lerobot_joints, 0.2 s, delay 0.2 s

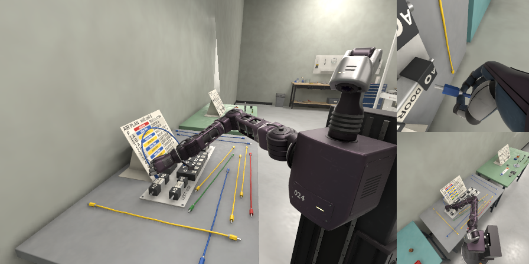R joints 73 100 -94 116 14 -29 14, 446 -486 105, 47 -68 -56, 82 57 0, 0, tips 15 30 90, 16 45 92, 6 38 53, -9 37 46, -19 35 42. Torso joints 641. Base. Camera 588 281 541, -40 -86 -31, -91 42 2
{"j1.pos": 73.1, "j2.pos": 100.0, "j3.pos": -93.7, "j4.pos": 116.2, "j5.pos": 13.6, "j6.pos": -28.6, "j7.pos": 13.8, "grip.pos": 0, "thumb_x.pos": 14.9, "thumb_y.pos": 30.3, "thumb_z.pos": 90.3, "index_x.pos": 16.1, "index_y.pos": 44.9, "index_z.pos": 92.0, "middle_x.pos": 5.6, "middle_y.pos": 38.4, "middle_z.pos": 52.5, "ring_x.pos": -9.0, "ring_y.pos": 36.8, "ring_z.pos": 46.3, "little_x.pos": -18.8, "little_y.pos": 34.9, "little_z.pos": 42.2, "t1.pos": 641.2, "forward.pos": 0.0, "left.pos": 0.0, "turn_left.pos": 0.0}

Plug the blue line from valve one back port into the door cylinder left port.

{"j1.pos": 73.2, "j2.pos": 97.2, "j3.pos": -95.1, "j4.pos": 113.8, "j5.pos": 10.9, "j6.pos": -28.7, "j7.pos": 16.5, "grip.pos": 0, "thumb_x.pos": 16.0, "thumb_y.pos": 42.0, "thumb_z.pos": 84.6, "index_x.pos": 17.8, "index_y.pos": 33.9, "index_z.pos": 85.3, "middle_x.pos": 5.6, "middle_y.pos": 38.4, "middle_z.pos": 52.6, "ring_x.pos": -9.2, "ring_y.pos": 37.0, "ring_z.pos": 46.1, "little_x.pos": -18.5, "little_y.pos": 34.8, "little_z.pos": 42.2, "t1.pos": 641.2, "forward.pos": 0.0, "left.pos": 0.0, "turn_left.pos": 0.0}
